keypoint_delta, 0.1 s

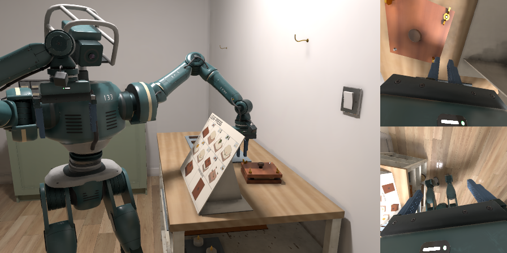R -304 182 729, 0 100 0, -85 0 -53, 110. L 228 419 1251, 0 100 0, -100 0 -9, 20. Base. Camera 516, 0 23 97, 100 0 0

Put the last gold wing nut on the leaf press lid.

R500500500 L482503559500500494499500505 B500500500
